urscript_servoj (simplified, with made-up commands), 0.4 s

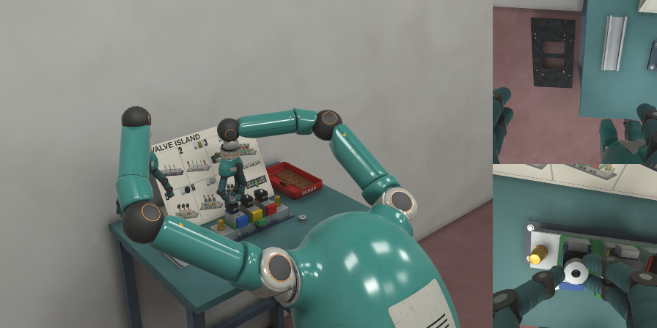R joints 154 38 -101 73 127 -87 141, 530 22 128, 0 0 -100, 18 -98 0, 16, tips 0 -18 145, 12 16 146, -12 15 145. L joints 169 86 -104 84 -61 115 -57, 470 346 262, 0 0 -100, 0 -100 0, 126, tips 0 75 145, 12 -74 147, -12 -74 147. Torso joints 322. Base. Camera -750 920 1007, 72 -54 -44, -61 -79 -3
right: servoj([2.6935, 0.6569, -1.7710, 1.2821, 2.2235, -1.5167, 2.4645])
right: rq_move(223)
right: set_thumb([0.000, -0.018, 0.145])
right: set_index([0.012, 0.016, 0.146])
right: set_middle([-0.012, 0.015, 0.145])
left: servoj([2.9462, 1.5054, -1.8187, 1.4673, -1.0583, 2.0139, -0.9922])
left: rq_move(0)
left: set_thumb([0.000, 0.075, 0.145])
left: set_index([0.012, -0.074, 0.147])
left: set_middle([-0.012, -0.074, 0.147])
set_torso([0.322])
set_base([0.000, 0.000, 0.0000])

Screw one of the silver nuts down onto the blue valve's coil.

right: servoj([2.6995, 0.6548, -1.7815, 1.2803, 2.2310, -1.5144, 2.5576])
right: rq_move(253)
right: set_thumb([0.000, -0.004, 0.139])
right: set_index([0.012, 0.006, 0.143])
right: set_middle([-0.012, 0.006, 0.142])
set_base([0.000, 0.000, -0.0002])
